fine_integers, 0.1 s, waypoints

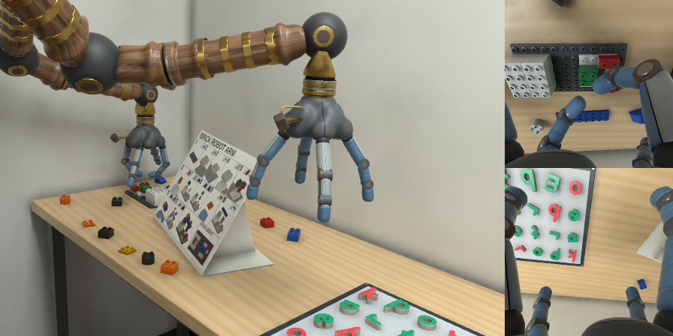R 630 26 269, 0 0 -100, 0 100 0, 195, tips 0 -110 179, 109 0 179, 0 109 179, -109 0 179. L 235 808 69, 0 1 -100, -98 21 0, 21, tips 0 21 163, 145 0 158, 0 -20 163, -145 0 158. Base. Camera 429 -851 540, 10 96 -25, 99 -9 5
63031,2601,26894,-12,31380,24,19540,0,-10961,17892,10939,2,17899,0,10940,17898,-10940,1,17898,23464,80768,6911,-19764,24336,46,2093,0,2055,16312,14538,-13,15781,-18,-1999,16312,-14510,11,15846,0,0,0

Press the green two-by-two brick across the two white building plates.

63062,2648,26843,8,31441,-24,19540,0,-10955,17894,10935,2,17900,0,10935,17900,-10935,1,17900,23419,80779,5754,-13856,28219,4,420,0,1194,16311,14623,-14,15704,-16,-1066,16336,-14583,12,15792,1,1,6
